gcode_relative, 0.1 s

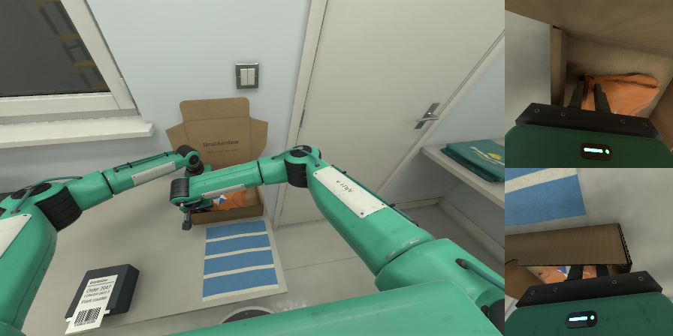R 555 121 35, 28 -16 -95, 0 99 -16, 21. L 683 123 35, 7 -17 -98, 0 -99 17, 21. Base. Camera 138 -10 646, 72 -11 -69, -15 -99 0

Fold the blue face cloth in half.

T1 G91 G1 X-0.4 Y1.2 Z1.2 A1.5 B0.1 C0.0 S21.1
T2 G91 G1 X0.4 Y1.4 Z0.8 A1.4 B0.1 C0.0 S20.9
